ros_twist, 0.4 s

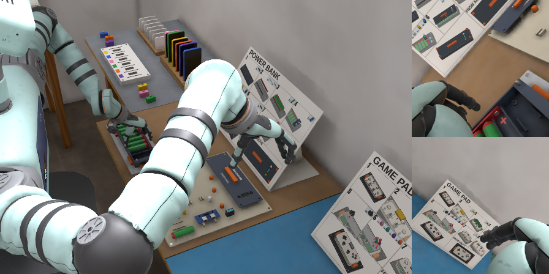R 478 -221 489, 0 0 -100, 100 0 0, 81, tips 13 -10 103, 18 89 104, 3 89 105. L 315 411 47, 0 0 -100, -98 -21 0, 51, tips 13 4 105, 13 -83 105, 5 -36 60. Base. Camera 218 -818 1064, 20 75 -63, 97 -24 2

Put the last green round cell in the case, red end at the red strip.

right_twist: {linear: {x: 0.000, y: 0.000, z: 0.000}, angular: {x: 0.00, y: 0.00, z: 0.00}}
right_gripper: {position: 0.081}
right_thumb: {thumb_x: 0.000, thumb_y: 0.000, thumb_z: 0.000}
right_index: {index_x: 0.000, index_y: 0.000, index_z: 0.000}
right_middle: {middle_x: 0.000, middle_y: 0.000, middle_z: 0.000}
left_twist: {linear: {x: 0.045, y: -0.237, z: 0.026}, angular: {x: 0.00, y: 0.00, z: 0.00}}
left_gripper: {position: 0.050}
left_thumb: {thumb_x: 0.000, thumb_y: 0.000, thumb_z: 0.000}
left_index: {index_x: 0.000, index_y: 0.000, index_z: 0.000}
left_middle: {middle_x: 0.000, middle_y: 0.000, middle_z: 0.000}
cmd_vel: {linear: {x: 0.000, y: 0.000}, angular: {z: 0.000}}
